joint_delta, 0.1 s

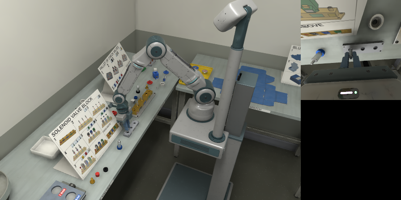R joints -26 40 2 112 5 37 21, 438 214 54, -17 0 -98, 3 -100 0, 12. Torso joints 611. Base. Camera -175 1230 1148, 33 -73 -60, -91 -42 1

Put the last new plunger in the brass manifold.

R521454497511495537483488 B500500500
